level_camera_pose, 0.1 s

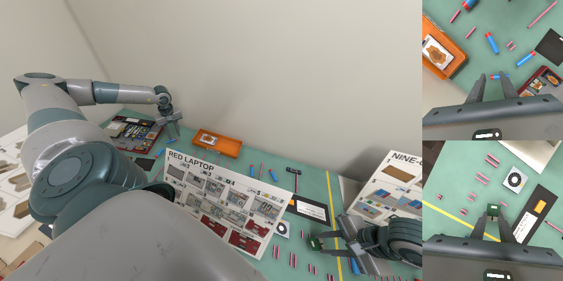R 394 618 53, -13 99 7, 0 -7 100, 32. L -213 591 555, 1 100 2, -85 2 -53, 40. Base. Head 40 49. Camera 657, 0 75 66, 100 0 0
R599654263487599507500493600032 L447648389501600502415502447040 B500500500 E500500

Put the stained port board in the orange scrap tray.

R599654263487599507500493600000 L429649386500600501439501421040
